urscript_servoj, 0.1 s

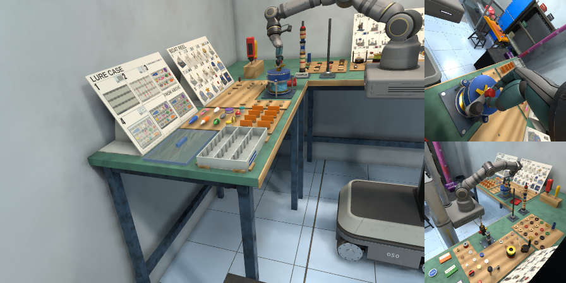R joints 24 54 33 58 9 86 -111, 536 26 952, 0 0 -100, -33 94 0, 7, tips 13 26 104, 13 53 105, 5 38 53. Torso joints 542. Base. Camera 232 1420 1223, 41 -81 -42, -91 -40 -11
servoj([0.4243, 0.9365, 0.5682, 1.0207, 0.1545, 1.5031, -1.9417])
rq_move(233)
set_thumb([0.013, 0.026, 0.104])
set_index([0.013, 0.053, 0.105])
set_middle([0.005, 0.038, 0.053])
set_torso([0.542])
set_base([0.000, 0.000, 0.0000])

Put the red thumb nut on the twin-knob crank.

servoj([0.5667, 0.6567, 0.5477, 1.4815, 0.3724, 0.9960, -1.6018])
rq_move(255)
set_thumb([0.014, 0.034, 0.101])
set_index([0.014, 0.045, 0.103])
